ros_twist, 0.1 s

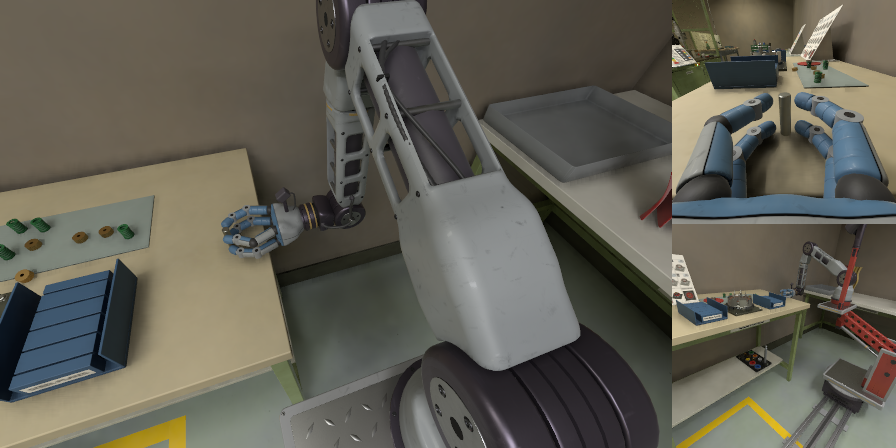R 721 246 891, 1 100 -3, 100 -1 -1, 23, tips 18 -19 147, 18 20 147, -18 21 147, -18 -18 146. Base. Head -19 49. Camera 287 165 1374, 62 -21 -76, -32 -95 0

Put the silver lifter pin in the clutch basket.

twist: {linear: {x: 0.000, y: 0.000, z: 0.000}, angular: {x: 0.00, y: 0.00, z: 0.00}}
gripper: {position: 0.028}
thumb: {thumb_x: 0.000, thumb_y: 0.000, thumb_z: 0.000}
index: {index_x: 0.000, index_y: -0.015, index_z: 0.008}
middle: {middle_x: 0.000, middle_y: -0.017, middle_z: 0.000}
ring: {ring_x: 0.000, ring_y: 0.000, ring_z: 0.000}
cmd_vel: {linear: {x: 0.000, y: 0.000}, angular: {z: 0.00}}
head: {pan: 0.00, tilt: 0.00}
